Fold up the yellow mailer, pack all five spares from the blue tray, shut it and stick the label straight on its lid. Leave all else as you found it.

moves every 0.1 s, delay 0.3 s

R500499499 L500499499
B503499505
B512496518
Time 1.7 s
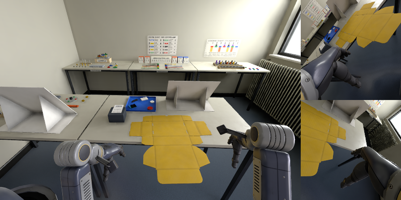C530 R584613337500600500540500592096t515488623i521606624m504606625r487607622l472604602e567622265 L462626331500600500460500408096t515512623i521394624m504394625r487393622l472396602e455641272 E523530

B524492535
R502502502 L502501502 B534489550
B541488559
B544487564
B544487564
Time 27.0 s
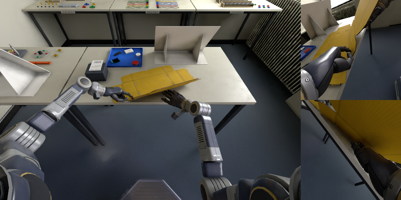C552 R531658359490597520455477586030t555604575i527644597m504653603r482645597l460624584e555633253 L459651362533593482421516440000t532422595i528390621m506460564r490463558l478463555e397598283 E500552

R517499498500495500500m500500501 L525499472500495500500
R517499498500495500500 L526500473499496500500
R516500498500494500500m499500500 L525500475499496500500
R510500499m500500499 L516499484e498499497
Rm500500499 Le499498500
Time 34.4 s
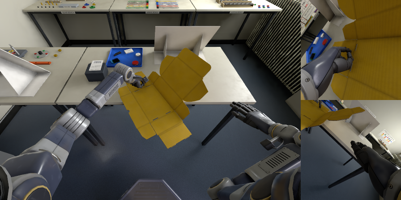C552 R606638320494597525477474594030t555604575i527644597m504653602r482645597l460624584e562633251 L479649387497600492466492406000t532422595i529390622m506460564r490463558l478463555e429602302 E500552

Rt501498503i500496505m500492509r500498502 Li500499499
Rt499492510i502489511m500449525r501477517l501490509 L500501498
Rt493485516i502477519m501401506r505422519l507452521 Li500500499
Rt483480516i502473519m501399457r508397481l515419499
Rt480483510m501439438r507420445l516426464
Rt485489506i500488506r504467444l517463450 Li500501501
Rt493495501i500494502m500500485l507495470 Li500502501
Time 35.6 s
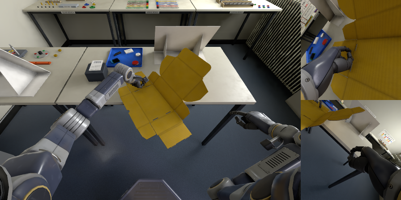C552 R606638320494597525477474594000t533579595i529610621m505540564r491537560l478538557e562633251 L479649387497600492466492406000t532422595i529390621m506460564r490463558l478463555e429602302 E500552

R491484516e511498502
R488478520501499501500e514496506
R483473523501498501500e517495509
R478470526501497501500e519494510
R473468527501497501500e522492511
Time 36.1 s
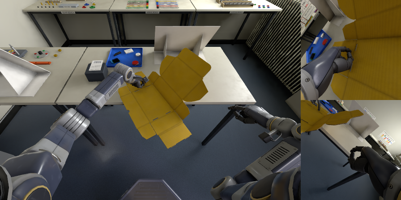C552 R603633326493596526476474593000t533578595i529610621m506540564r490538559l478538555e565632251 L479649387497600492466492406000t532422595i529390622m506460564r490463558l478463555e429602302 E500552

R467466526500497501500e524490512
R462467524499497501500e525488513
R457470521499497500500e526486514
R453474517498497500500e527484514
R450479511496497501500e528481515
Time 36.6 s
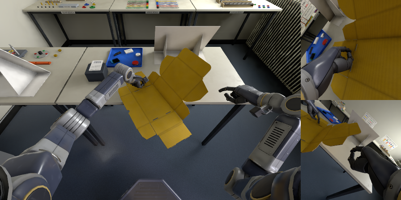C552 R589616341490596525472473592000t533578595i529610621m506540564r490538559l478538554e576628257 L479649387497600492466492406000t532422595i529390622m506460564r490463558l478463555e429602301 E500552

R450485506495498500500e528478514
R451492500494499500500e527476514 Li500501500
R453499495493499499500e526474513
R457506490493500499500e524473512
R463511486492501498500e523472512
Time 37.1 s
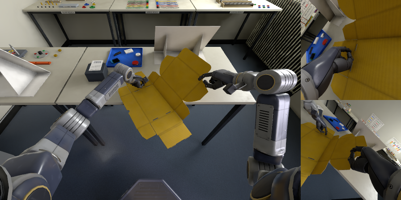C552 R562605347490598517467480592000t533578595i529610621m506540564r490538559l478538554e591618265 L479649387497600492466492406000t532422595i529390622m506460564r490463558l478463555e429602301 E500552

R469516483491503498500e520471511
R476519481491504497500e518471510
R483521479491504497500e516472508
R488522479492505497500e512474508
R493521481493505497500e509476507
